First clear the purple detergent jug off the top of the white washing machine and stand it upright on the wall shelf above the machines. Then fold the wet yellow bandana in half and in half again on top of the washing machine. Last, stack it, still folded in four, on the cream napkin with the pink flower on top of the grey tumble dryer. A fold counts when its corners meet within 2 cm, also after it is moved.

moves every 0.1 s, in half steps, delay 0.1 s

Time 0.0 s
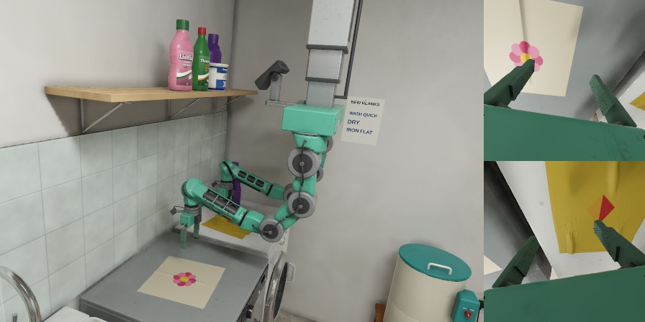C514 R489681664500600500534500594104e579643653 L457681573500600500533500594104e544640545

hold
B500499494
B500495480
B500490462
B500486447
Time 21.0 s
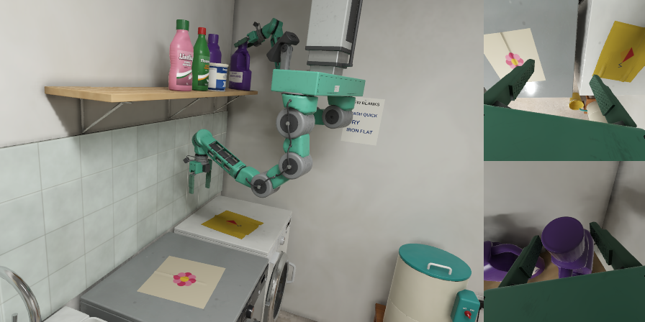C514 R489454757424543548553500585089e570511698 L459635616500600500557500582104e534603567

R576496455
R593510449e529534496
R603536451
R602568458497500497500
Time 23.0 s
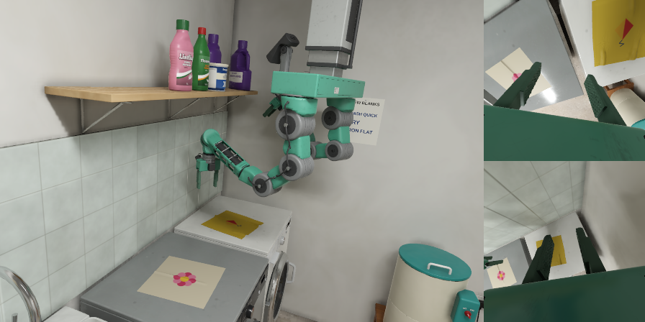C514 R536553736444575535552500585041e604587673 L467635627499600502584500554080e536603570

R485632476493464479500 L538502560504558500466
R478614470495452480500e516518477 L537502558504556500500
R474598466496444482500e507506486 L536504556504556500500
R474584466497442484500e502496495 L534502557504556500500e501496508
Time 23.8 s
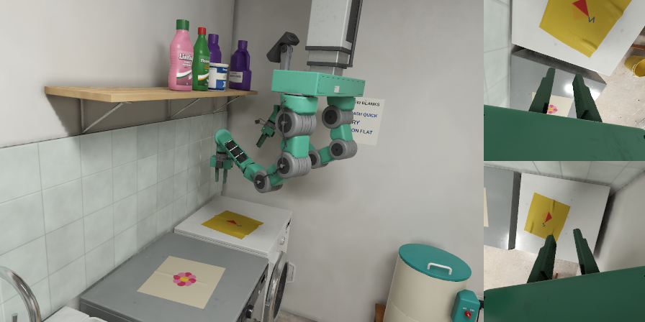C514 R528602723459591496487498599032e608594666 L483637653502600507595500470032e537602577

R476580471507440486500 L520500530502528499500
R478580470509440487500 L514502516502518499500
R479582472511440486500 L505500506
R479578477509444487500
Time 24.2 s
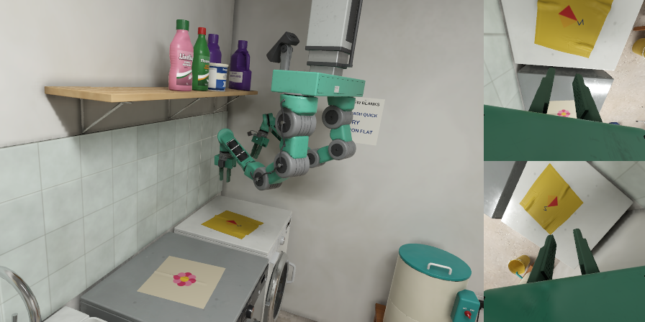C514 R523618717474595485446498584032e604594667 L487637659504600507587500450032e537601580

R480570480508450490500
R484556483509458491500
R488542488506468493500
R492526493503480497500
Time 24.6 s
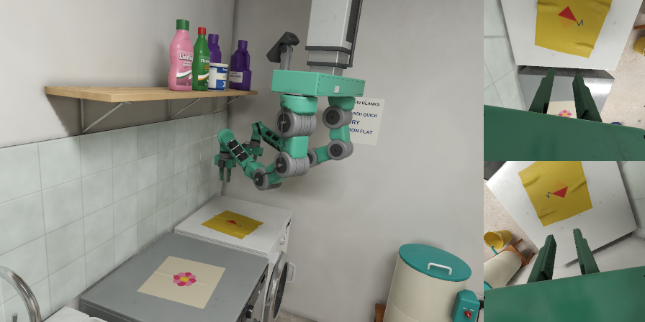C514 R519633713488598484419499558032e600594667 L487637659504600508586500449032e537601580

hold
hold
hold
hold
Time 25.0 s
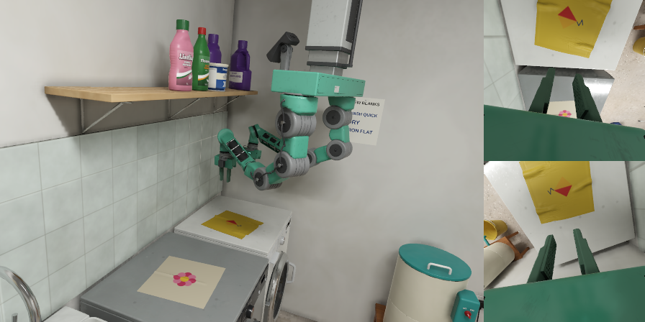C514 R518637712491598485414500550032e599594667 L487637659504600508586500449032e537601580

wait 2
R500506500e500502500 L500504500e498504501
R500516500e500512500 L500516500e498516501
R500528500e500524500 L500528500e500526500
R500538500e500532500 L500538500e501532497
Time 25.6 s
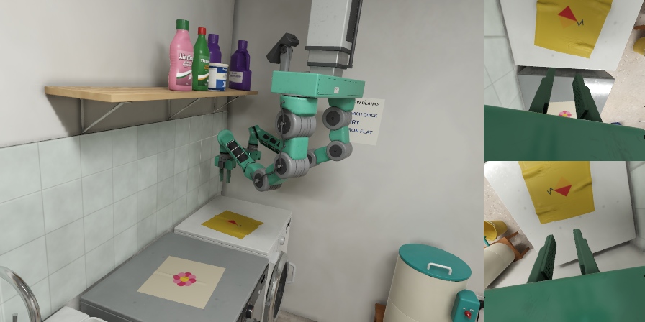C514 R518639712491598485414500551032e599595667 L487640659504600508586500449032e537602580

R500540500e500532500 L500540500e501532497
R500534500e500532500 L500536500e502532499
R500530500e500530500 L500532500e500532500
R500530500e500530500 L500530500e500530500
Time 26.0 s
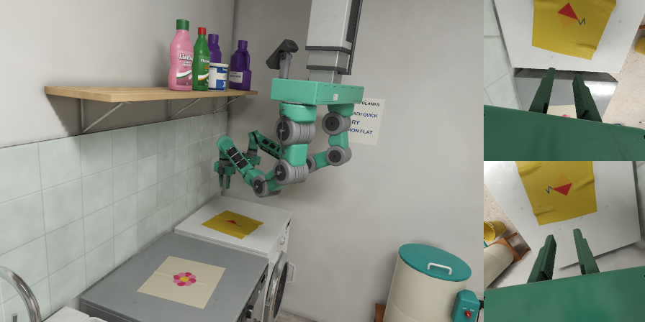C514 R518647712491598485414500551032e600601667 L487647659504600508586500449032e537609580

R500530500e500530500 L500528500e500530500
R500532500e500530500 L502530499e500530500
R500530500e500530500 L500530500e500530500
R500530500e500530500 L500532500e500530500
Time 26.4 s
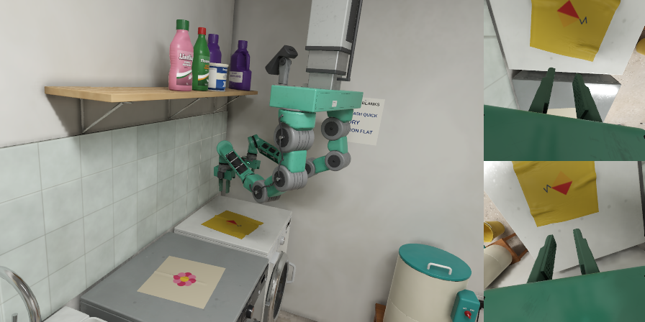C514 R518653712490598485414500551032e600608667 L487654659504600508586500449032e537615580

R500528500e498530501 L500530500e500530500
R500528500e498530501 L500528500e500530500
R500530500e500530500 L500528500e500530500
R500530500e500530500 L500530500e500530500
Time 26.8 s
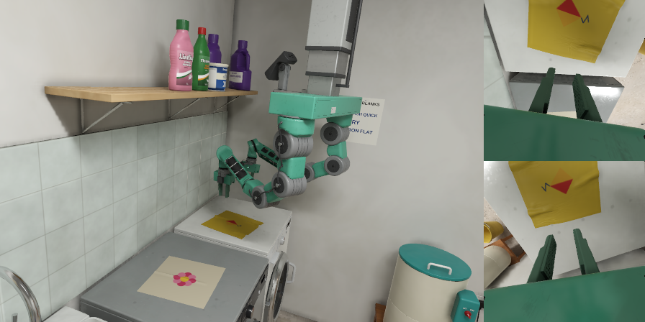C514 R518659712491598485414500551032e600614667 L487660659504600508586500449032e537621580

R500530500e500530500 L500530500e500530500
R500528500e500530500 L500530500e500530500
R500530500e500530500 L500530500e500530500
R500528500e500528500 L500528500e498530501
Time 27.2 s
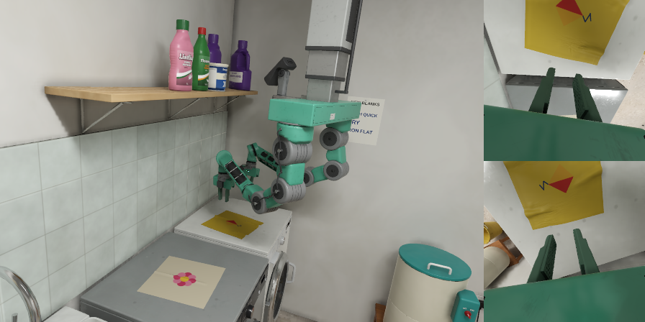C514 R518666712491598485414500551032e600621667 L487667659504600508586500449032e537628580

R500532500e500530500 L500530500e500530500
R500530500e500530500 L500530500e498530501
R500532500e500532500 L500532500e500530500
R500528500e498530501 L500528500e498530501
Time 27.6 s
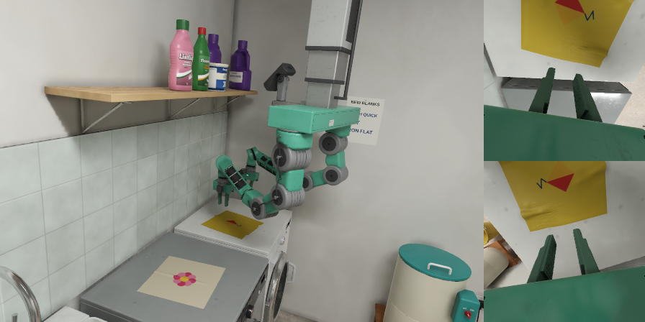C514 R518672712491598485414500551032e600627667 L487672659505600507586500449032e537634580

R500530500e500530500 L500530500e500532500
R500530500e500530500 L500530500e498532501
R500532500e500532500 L500532500e498530501
R500530500e500532500 L500530500e500530500
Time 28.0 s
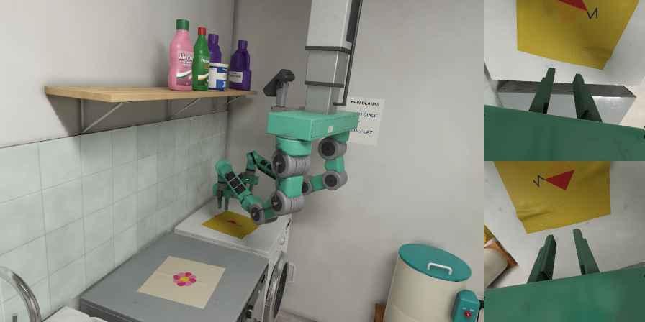C514 R518679712491598485414500551032e600633667 L487679659504600508586500449032e537641580

R500530500e500530500 L500530500e500530500
R500528500e498530501 L500528500e498530501
R500518500e496526502 L500518500e499526503
R500508500e498516501 L500508500e499516503
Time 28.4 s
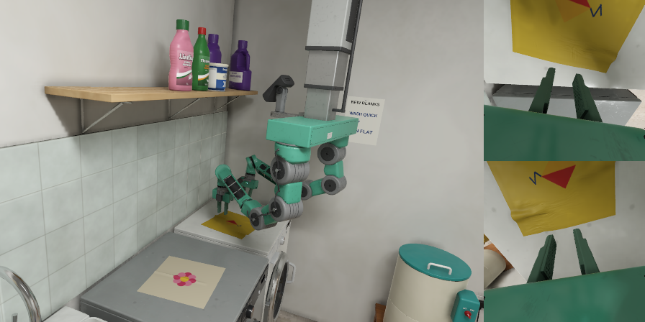C514 R518685712491598485414500551032e600640667 L487685659505600507586500449032e537647580

hold
hold
hold
hold
R500518500 L500518500
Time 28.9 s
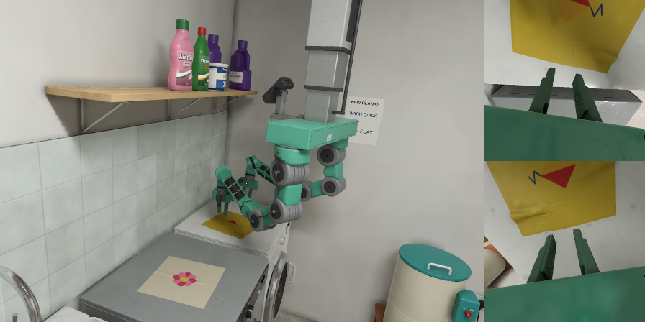C514 R518685712491598485414500551032e599642667 L487686659504600508586500449032e537649580

R499536498502500499500 L501536502
R498554496 L503554501
R496562495 L503562503
R498570496 L502570504
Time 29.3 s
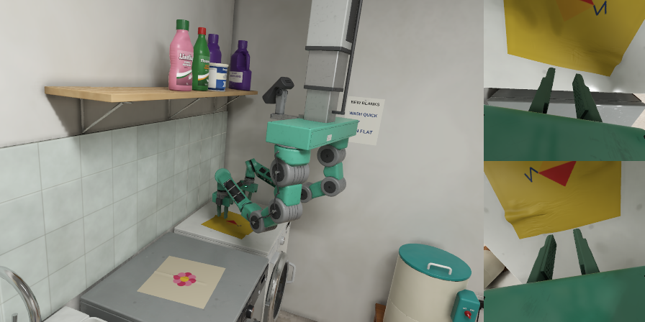C514 R518691711491599485414500551032e600644667 L488692659505600507586500449032e537651579

R500570496 L502568504
R498562496500500500500 L502560504
R497552497 L503552501
R497538499 L500538500
